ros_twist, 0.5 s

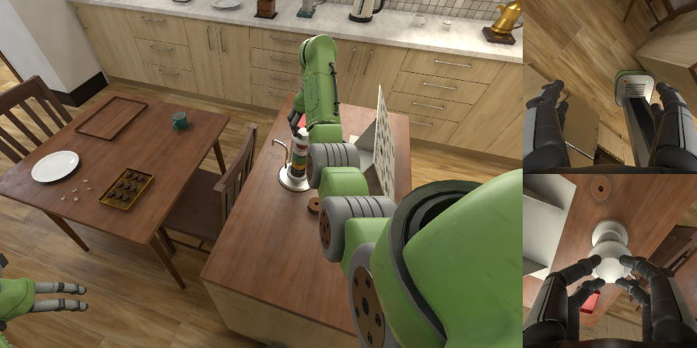R 611 -468 240, 0 0 -100, 28 96 0, 24, tips 20 -19 145, 18 21 145, -18 16 145, -18 -15 145. L 417 306 202, 0 0 -100, 0 -100 0, 126, tips 18 74 147, 18 -74 147, -18 -74 147, -18 74 147. Base. Head -28 50. Camera 104 -39 796, 57 -30 -77, -47 -88 0

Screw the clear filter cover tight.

right_twist: {linear: {x: -0.002, y: 0.001, z: -0.001}, angular: {x: -0.01, y: 0.01, z: -2.04}}
right_gripper: {position: 0.009}
right_thumb: {thumb_x: 0.000, thumb_y: 0.000, thumb_z: 0.000}
right_index: {index_x: 0.000, index_y: 0.000, index_z: 0.000}
right_middle: {middle_x: 0.000, middle_y: 0.000, middle_z: 0.000}
right_ring: {ring_x: 0.000, ring_y: 0.000, ring_z: 0.000}
left_twist: {linear: {x: 0.000, y: 0.000, z: 0.000}, angular: {x: 0.00, y: 0.00, z: 0.00}}
left_gripper: {position: 0.126}
left_thumb: {thumb_x: 0.000, thumb_y: 0.000, thumb_z: 0.000}
left_index: {index_x: 0.000, index_y: 0.000, index_z: 0.000}
left_middle: {middle_x: 0.000, middle_y: 0.000, middle_z: 0.000}
left_ring: {ring_x: 0.000, ring_y: 0.000, ring_z: 0.000}
cmd_vel: {linear: {x: 0.000, y: 0.000}, angular: {z: 0.000}}
head: {pan: 0.00, tilt: 0.00}
